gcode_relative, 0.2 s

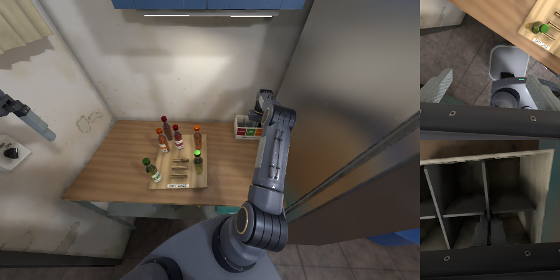R 532 -582 82, 0 1 -100, -45 -89 -1, 2. L 404 268 474, 0 0 -100, 0 -100 0, 110. Base. Head -25 48. Camera 44 -34 706, 60 -28 -75, -42 -91 0

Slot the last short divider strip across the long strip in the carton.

T1 G91 G1 X0.0 Y0.0 Z0.0 A0.0 B0.0 C0.0 S16.3
